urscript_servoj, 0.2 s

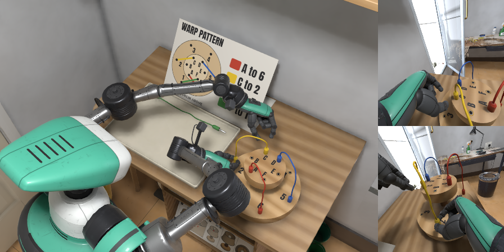R joints 131 21 -126 115 -116 98 21, 560 -137 90, 75 -2 -66, -5 -100 -3, 1, tips 16 35 124, 17 58 125, 7 45 63, -10 43 56, -22 42 51. L joints 107 0 -81 47 109 -50 6, 648 -184 190, -18 -44 -88, -74 65 -17, 14, tips 15 -26 125, 15 -68 126, 6 -43 74, -10 -40 66, -21 -39 59. Torso joints 158. Base. Camera -52 -639 1356, 38 45 -80, 72 -69 -5
servoj([2.2876, 0.3609, -2.2024, 2.0002, -2.0326, 1.7178, 0.3736]) # right
rq_move(251) # right
set_thumb([0.016, 0.035, 0.124]) # right
set_index([0.017, 0.058, 0.125]) # right
set_middle([0.007, 0.045, 0.063]) # right
set_ring([-0.010, 0.043, 0.056]) # right
set_little([-0.022, 0.042, 0.051]) # right
servoj([1.8748, 0.0063, -1.4168, 0.8182, 1.8946, -0.8712, 0.1038]) # left
rq_move(218) # left
set_thumb([0.015, -0.026, 0.125]) # left
set_index([0.015, -0.068, 0.126]) # left
set_middle([0.006, -0.043, 0.074]) # left
set_ring([-0.010, -0.040, 0.066]) # left
set_little([-0.021, -0.039, 0.059]) # left
set_torso([0.158])
set_base([0.000, 0.000, 0.0000])

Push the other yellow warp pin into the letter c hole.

servoj([2.2822, 0.3588, -2.2050, 1.9973, -2.0359, 1.7162, 0.3765]) # right
rq_move(255) # right
set_thumb([0.020, 0.061, 0.113]) # right
set_index([0.021, 0.031, 0.112]) # right
set_middle([0.006, 0.045, 0.063]) # right
rq_move(219) # left
set_index([0.015, -0.067, 0.125]) # left
set_base([0.000, 0.000, 0.0001])
